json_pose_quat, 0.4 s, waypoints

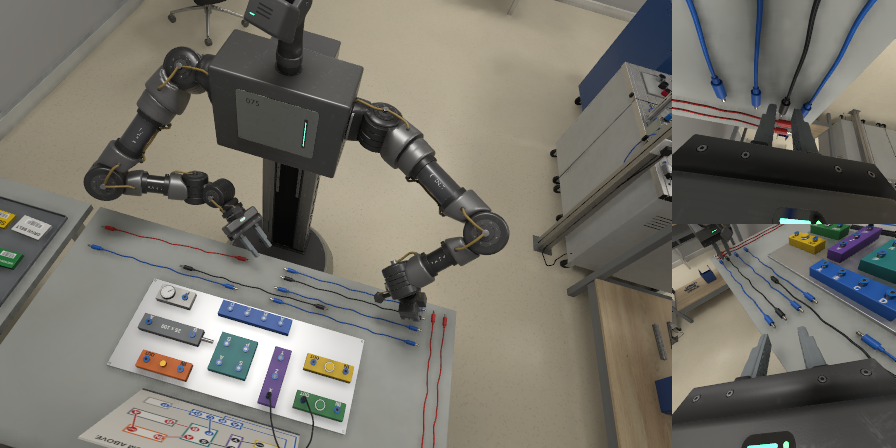R 315 26 892, 39 77 -50, 89 -46 0, 39. L 355 539 848, 0 50 -87, -100 -1 0, 22. Base. Camera 885 224 1986, -56 0 -83, -24 96 16
{"right": {"position": [0.315, 0.026, 0.892], "rotation": [0.262, -0.740, -0.450, -0.425], "gripper": 0.039}, "left": {"position": [0.355, 0.539, 0.848], "rotation": [0.182, -0.686, 0.681, 0.183], "gripper": 0.022}, "base": [0.000, 0.000, 0.000]}

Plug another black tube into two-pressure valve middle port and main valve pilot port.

{"right": {"position": [0.314, 0.026, 0.892]}, "left": {"position": [0.355, 0.539, 0.835], "rotation": [0.182, -0.686, 0.681, 0.181]}}
